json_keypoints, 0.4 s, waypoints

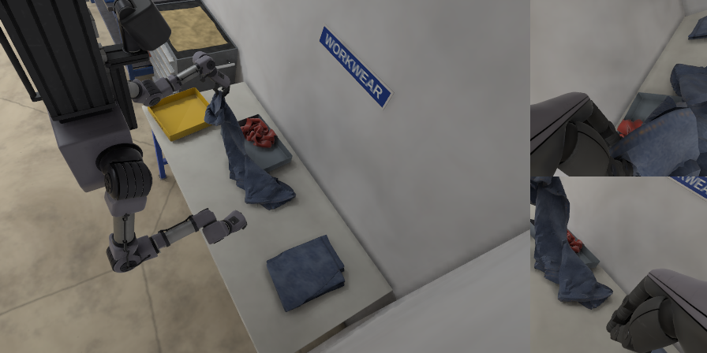R 399 -251 1093, 24 9 -97, 90 36 25, 0, tips 13 48 123, 21 52 126, 5 52 126, -11 51 122, -29 52 109. L 637 403 1200, 0 0 -100, -87 50 0, 3, tips 14 -31 125, 21 -49 125, 5 -49 127, -11 -47 122, -28 -48 109. Base. Camera 11 -788 2415, 39 43 -81, 86 -49 16
{"right": {"points": [370.4, -261.6, 1209.0, 390.0, -254.5, 1090.4, 408.0, -247.3, 1095.5], "thumb": [13.2, 47.6, 122.8], "index": [20.8, 51.9, 125.8], "middle": [5.0, 52.0, 126.1], "ring": [-11.1, 50.6, 121.5], "little": [-29.1, 52.1, 109.2]}, "left": {"points": [636.8, 402.6, 1320.3, 626.7, 408.7, 1200.4, 646.5, 397.2, 1200.3], "thumb": [13.9, -31.1, 124.6], "index": [20.5, -48.6, 125.1], "middle": [5.0, -49.3, 126.6], "ring": [-10.8, -47.3, 121.8], "little": [-28.2, -47.9, 109.4]}, "base": [0.0, 0.0, 0.000]}

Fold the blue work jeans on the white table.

{"right": {"points": [370.8, -261.4, 1209.3, 390.3, -254.3, 1090.7, 408.3, -247.1, 1095.8], "thumb": [18.0, 66.6, 113.8], "index": [19.9, 38.5, 120.0], "middle": [5.0, 44.1, 122.2], "ring": [-10.7, 50.7, 121.5], "little": [-29.3, 52.1, 109.2]}, "left": {"points": [640.9, 405.2, 1321.9, 632.0, 410.9, 1202.0, 649.3, 400.9, 1201.9], "thumb": [19.5, -71.0, 105.8], "index": [18.5, -28.0, 115.0], "middle": [5.0, -36.1, 119.2], "ring": [-10.8, -42.0, 119.1], "little": [-28.4, -48.6, 109.4]}, "base": [-3.2, -3.2, -0.002]}
